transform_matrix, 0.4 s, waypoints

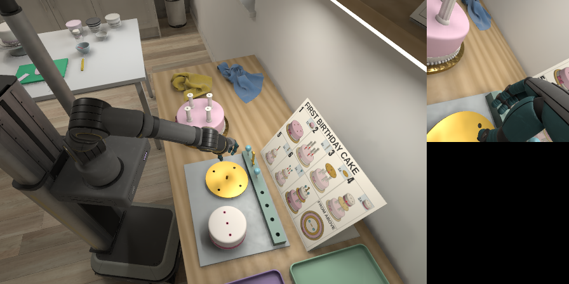R 506 104 108, -5 -1 -100, 63 77 -4, 35, tips 13 15 104, 18 63 105, 3 63 105. Base. Camera 560 -465 882, -11 63 -77, 99 12 -4
matrix: -0.774 0.631 -0.049 0.506 0.632 0.775 -0.009 0.104 0.032 -0.038 -0.999 0.108; gripper: 0.035; thumb: 0.013 0.015 0.104; index: 0.018 0.063 0.105; middle: 0.003 0.063 0.105
base: 0.000 0.000 0.000

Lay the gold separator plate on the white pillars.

matrix: -0.828 0.555 -0.072 0.514 0.558 0.829 -0.022 0.056 0.048 -0.058 -0.997 0.065; gripper: 0.036; index: 0.018 0.064 0.105; middle: 0.003 0.064 0.105
